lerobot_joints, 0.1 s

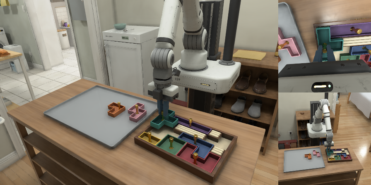R joints -8 31 117 1 32 12, 525 64 933, 0 1 -100, 8 100 1, 12. Torso joints 555. Base. Camera 1131 409 1378, -71 -54 -45, -58 81 -6
{"j1.pos": -7.7, "j2.pos": 31.0, "j3.pos": 116.7, "j4.pos": 0.6, "j5.pos": 32.0, "j6.pos": 11.6, "grip.pos": 11, "t1.pos": 555.2, "forward.pos": 0.0, "left.pos": 0.0, "turn_left.pos": 0.0}

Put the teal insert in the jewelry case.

{"j1.pos": -7.7, "j2.pos": 31.2, "j3.pos": 116.6, "j4.pos": 0.6, "j5.pos": 31.8, "j6.pos": 11.6, "grip.pos": 6, "t1.pos": 555.2, "forward.pos": 0.0, "left.pos": 0.0, "turn_left.pos": 0.0}
